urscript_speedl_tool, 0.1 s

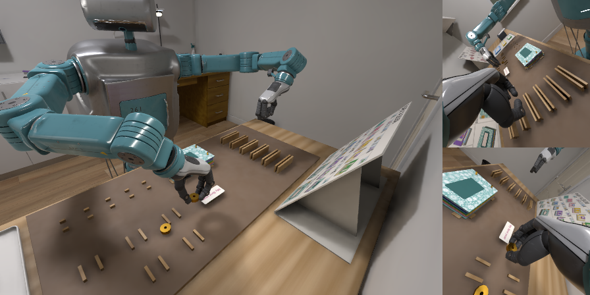R -53 356 359, 0 100 0, 79 0 62, 16, tips 16 30 124, 24 63 125, 6 61 125. L 171 287 685, 0 100 0, 70 0 72, 2, tips 18 -35 106, 18 -59 108, 6 -44 74. Base. Camera 1230, 2 52 86, 100 -4 0

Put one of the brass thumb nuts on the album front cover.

speedl(in_tool([0.139, 0.105, -0.013, 0.02, 0.02, -0.73]), a=5) # right
rq_move(250) # right
set_thumb([-0.005, -0.018, 0.010]) # right
set_index([0.000, 0.000, 0.000]) # right
set_middle([0.000, 0.000, 0.000]) # right
speedl(in_tool([0.000, 0.000, 0.000, 0.00, 0.00, 0.00]), a=5) # left
rq_move(250) # left
set_thumb([0.000, 0.000, 0.000]) # left
set_index([0.000, 0.000, 0.000]) # left
set_middle([0.000, 0.000, 0.000]) # left
set_base([0.000, 0.000, 0.00])
